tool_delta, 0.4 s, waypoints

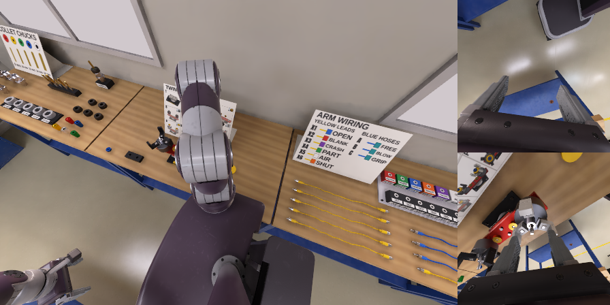R -142 677 410, -27 94 -21, 62 0 -78, 53. L -496 686 -87, 0 100 0, 60 0 -80, 89. Base. Head -69 61. Camera 868, 0 87 49, 100 0 0

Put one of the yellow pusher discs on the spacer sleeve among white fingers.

R535545477503514544518 L500501500500500499500 B500500500
